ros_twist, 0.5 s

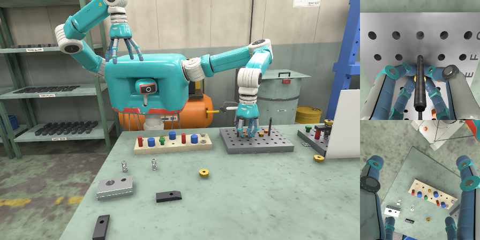R 352 39 322, 0 0 -100, 0 100 0, 126, tips 0 -73 123, 72 0 123, 0 72 123, -72 0 123. L 377 517 37, 0 0 -100, -53 -85 0, 18, tips 0 15 123, 15 0 123, 0 -17 123, -16 0 123. Base. Camera 1156 452 395, -91 -22 -36, -22 97 -4

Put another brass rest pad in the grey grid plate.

right_twist: {linear: {x: 0.000, y: 0.000, z: 0.000}, angular: {x: 0.00, y: 0.00, z: 0.00}}
right_gripper: {position: 0.126}
right_thumb: {thumb_x: 0.000, thumb_y: 0.000, thumb_z: 0.000}
right_index: {index_x: 0.000, index_y: 0.000, index_z: 0.000}
right_middle: {middle_x: 0.000, middle_y: 0.000, middle_z: 0.000}
right_ring: {ring_x: 0.000, ring_y: 0.000, ring_z: 0.000}
left_twist: {linear: {x: 0.000, y: 0.000, z: 0.000}, angular: {x: 0.00, y: 0.00, z: 0.00}}
left_gripper: {position: 0.022}
left_thumb: {thumb_x: 0.000, thumb_y: -0.002, thumb_z: -0.003}
left_index: {index_x: -0.010, index_y: 0.000, index_z: -0.005}
left_middle: {middle_x: 0.000, middle_y: 0.009, middle_z: -0.005}
left_ring: {ring_x: 0.011, ring_y: 0.000, ring_z: -0.005}
cmd_vel: {linear: {x: 0.000, y: 0.000}, angular: {z: 0.000}}
